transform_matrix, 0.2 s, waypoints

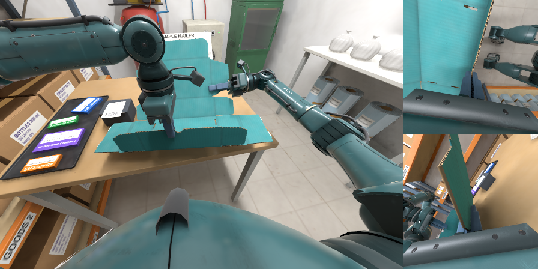R 591 -125 177, 5 99 -12, 73 -12 -67, 2. L 380 32 173, -3 -4 -100, -99 11 3, 3. Base. Camera 109 -12 433, 68 -11 -72, -15 -99 0
right matrix: 0.683 0.729 0.049 0.591 0.055 -0.118 0.991 -0.125 0.728 -0.675 -0.121 0.177; gripper: 0.002
left matrix: -0.107 -0.994 -0.030 0.380 -0.993 0.108 -0.043 0.032 0.046 0.026 -0.999 0.173; gripper: 0.003
base: 0.000 0.000 0.000

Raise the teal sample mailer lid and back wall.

right matrix: 0.449 0.893 0.029 0.579 0.084 -0.075 0.994 -0.123 0.889 -0.444 -0.109 0.184; gripper: 0.000
left matrix: -0.064 -0.998 -0.010 0.391 -0.997 0.065 -0.038 0.021 0.039 0.008 -0.999 0.159; gripper: 0.000
